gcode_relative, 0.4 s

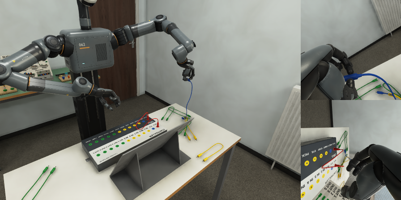R 380 -21 237, 70 25 -67, -34 94 0, 35, tips 16 21 124, 26 72 124, 6 72 124, -13 40 67. L 522 448 334, 0 0 -100, 13 -99 0, 1, tips 17 -33 107, 25 -56 108, 6 -45 65, -13 -42 58. Base. Camera 1216 -447 763, -68 57 -46, 63 77 2

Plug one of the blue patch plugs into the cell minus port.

T1 G91 G1 X-0.3 Y-0.1 Z43.1 A0.0 B0.0 C0.0 S34.9
T2 G91 G1 X-0.2 Y0.3 Z42.6 A0.0 B0.0 C0.0 S0.0
